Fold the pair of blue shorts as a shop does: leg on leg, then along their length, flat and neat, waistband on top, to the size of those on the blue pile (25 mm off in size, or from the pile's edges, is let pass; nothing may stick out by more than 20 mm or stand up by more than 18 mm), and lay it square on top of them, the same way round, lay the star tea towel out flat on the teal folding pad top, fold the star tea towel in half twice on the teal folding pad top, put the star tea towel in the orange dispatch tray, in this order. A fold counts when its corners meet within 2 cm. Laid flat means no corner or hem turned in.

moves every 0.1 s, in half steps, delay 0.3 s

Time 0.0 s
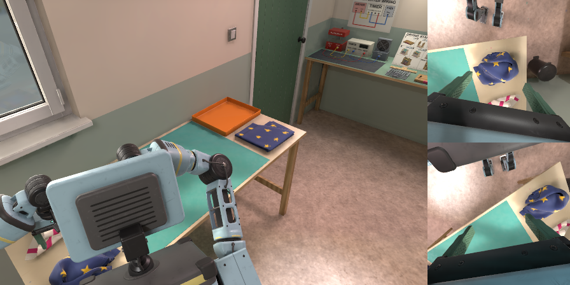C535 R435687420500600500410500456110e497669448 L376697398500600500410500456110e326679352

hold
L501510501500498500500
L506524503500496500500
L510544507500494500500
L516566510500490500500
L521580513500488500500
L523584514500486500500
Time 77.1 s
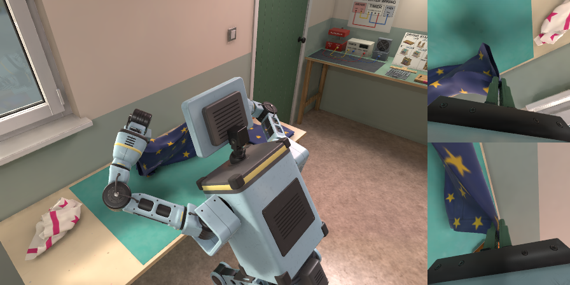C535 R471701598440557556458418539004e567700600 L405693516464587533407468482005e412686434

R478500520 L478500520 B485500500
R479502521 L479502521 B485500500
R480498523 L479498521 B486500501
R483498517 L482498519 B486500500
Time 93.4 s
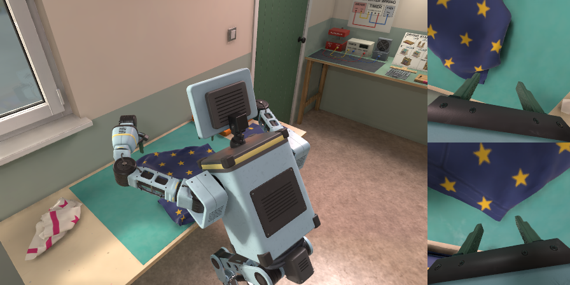C535 R483754616500600500403500526069e560704615 L392740557500600501443500418079e403701484

R500502500 L510476456500534500500
L510482456500534500500
L512490456499534499500
L512496462499534499500
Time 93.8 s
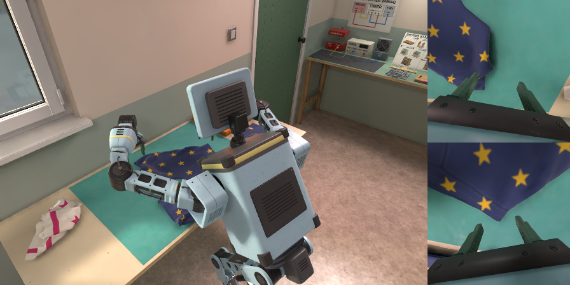C535 R483754616500600500403500526069e560704615 L394734548500600500424500435083e401698475

L511500463500534500505
L510502462500534500500
L510502459500534500500
L511502460499534499500
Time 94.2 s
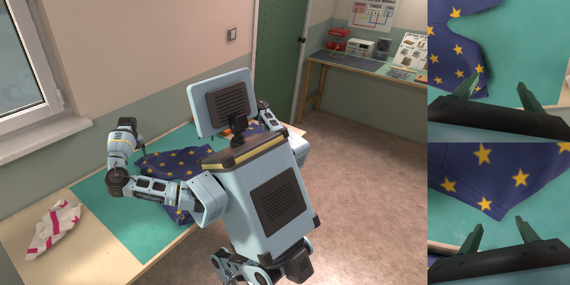C535 R483754616500600500403500526069e560704615 L396732539500600500410500456083e400699466

L512502462499534499500e500502463
L512500462500534500500
L512498459500534500505
L512500459500534500500
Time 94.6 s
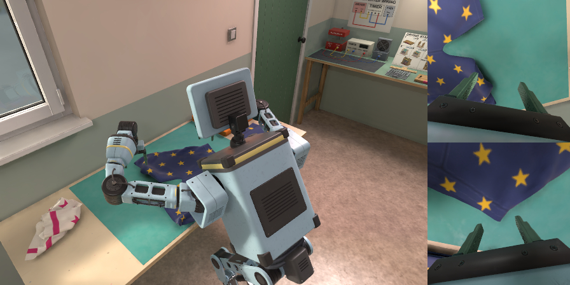C535 R483754616500600500403500526069e560704615 L399733531500600500402500481088e399701458

L511500460500534500503
L512500459497534500500
L512502459497534500500
L512500462500534500500
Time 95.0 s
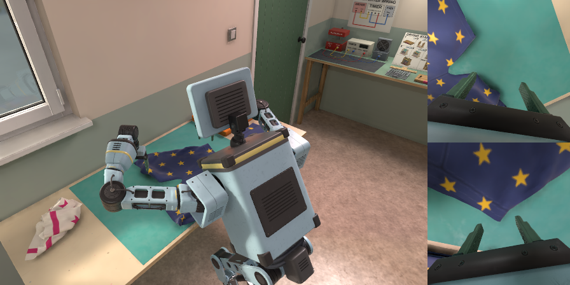C535 R483754616500600500403500526069e560704615 L402732522500600501400500506093e400702450

L511500460500534500503
L510498459500534500500
L508498458500534500500
L510500459499534499500
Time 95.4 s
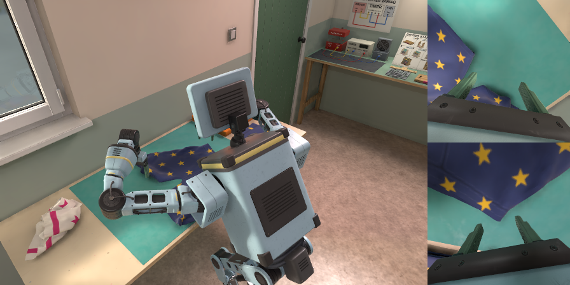C535 R483754616500600500403500526069e560704615 L404732514500600500405499532092e401704442

L511500460499534499503
L510500462500534500500
L510502462500534500500
L512502459500534500500
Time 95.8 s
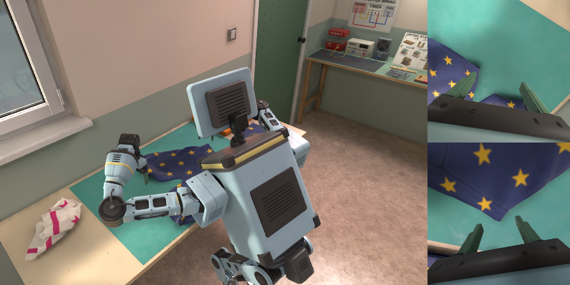C535 R483754616500600500403500526069e560703615 L407732505500600500416500555098e403706434

L514500457500534500504
L512498459500532500500
L511500463499534499500
L511498463499534499500
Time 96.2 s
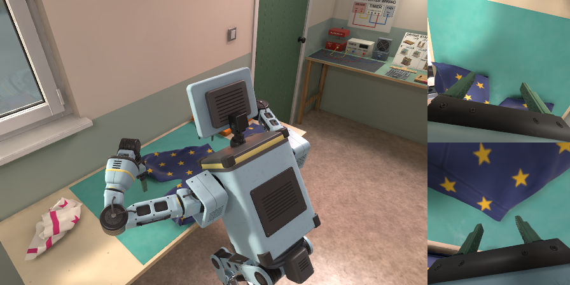C535 R483754616500600500403500526069e560704615 L409733496500600501433499574102e406708426

L511498460500534500503
L512500459500534500500
L512504459500534500500
L512504459500534500500
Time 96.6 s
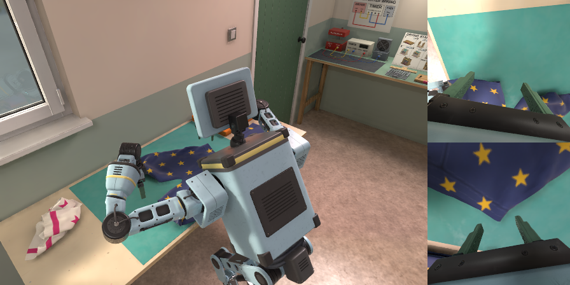C535 R483754616500600500403500526069e560704615 L412732488500600500454500589105e409709419

L512502459500534500503e522516469
L511500460500534500500
L511500460499534501500
L511500460499534501500e531500463
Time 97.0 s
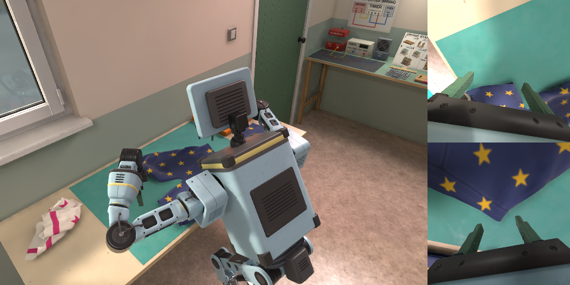C535 R483754616500600500403500526069e560704615 L414733479500600501478499598108e414711410

L511502460499532499500
L508500469499524499500e528498471
L505500480500516500500
L501498493500508500500
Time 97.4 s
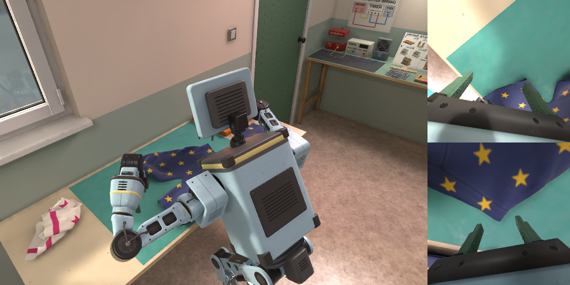C535 R483753616500600500403500526069e560704615 L417733471499600500504500600108e420714403

hold
hold
L500500500500500500500
B499500500
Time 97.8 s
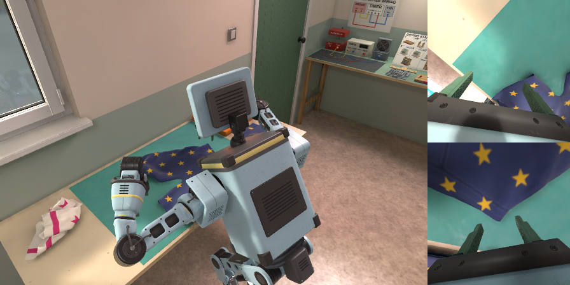C535 R483754616500600500403500526069e560703615 L418733467500600500514500599108e424714399

B492500500
B478500500
B463500499
R504494493 B451500499
B444499499
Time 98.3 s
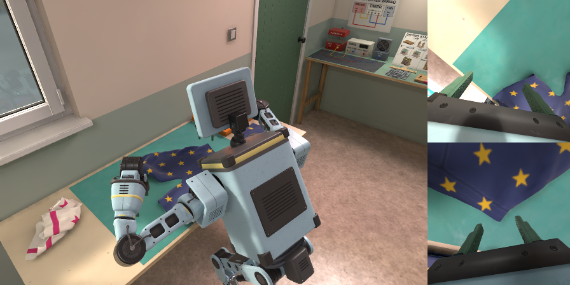C535 R484754616500600500403500526069e561703614 L418733466500600500514500599108e425714398

B441499499
B443499499
B450500499
B460500499
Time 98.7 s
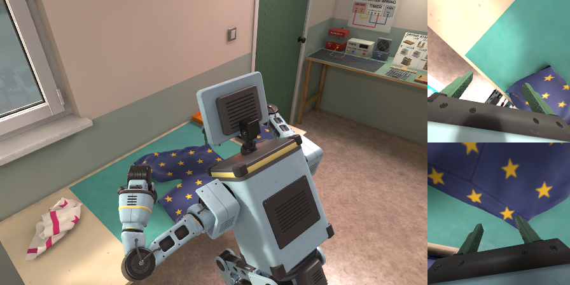C535 R496754600500600500403500526069e573703598 L430733451500600500515500599108e436714383

B473500499
B488500500
hold
hold
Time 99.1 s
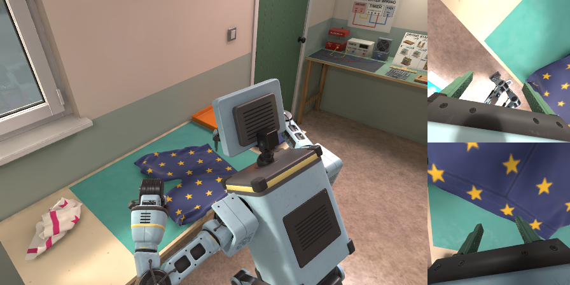C535 R510753582500600500403500526069e586703581 L444733433500600500515500599108e449714366

hold
hold
hold
hold
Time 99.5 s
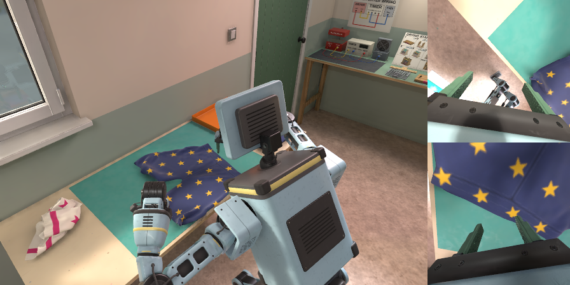C535 R511754581500600500404500526069e588703579 L445733432500600500515500599108e451714364

hold
L501504510500494500500
L503510523500488500488
L506518542500480500500
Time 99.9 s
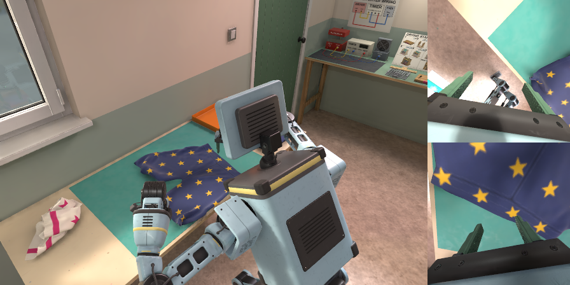C535 R511754581500600500404500526069e588703579 L445733432500600500515500599108e451714364

L510524555500474500484
L513528564500470500500
L513530564500470500489
L512530562500468500500
